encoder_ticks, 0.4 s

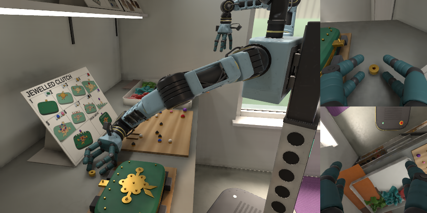R joints -1 140 24 115 -37 84 124, 365 -248 327, 0 0 -100, 0 100 0, 112, tips 19 -66 131, 19 66 131, -19 66 131, -19 -66 131. L joints 66 67 -102 76 -151 99 43, 379 660 29, -26 91 -31, 96 28 0, 34, tips 18 25 131, 19 -25 131, -19 -25 131, -19 25 131. Torso joints 631. Base. Camera -167 1001 476, 58 -73 -36, -78 -62 0
2037,3641,2318,3356,1631,3005,3454,112,19,-66,131,19,66,131,-19,66,131,-19,-66,131,2793,2806,885,2911,334,3180,2539,34,18,25,131,19,-25,131,-19,-25,131,-19,25,131,631,0,0,2048

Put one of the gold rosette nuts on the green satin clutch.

2037,3641,2318,3355,1631,3005,3454,112,19,-66,131,19,66,131,-19,66,131,-19,-66,131,2789,2797,881,2892,328,3176,2540,34,18,25,131,19,-25,131,-19,-25,131,-19,25,131,631,0,0,2048
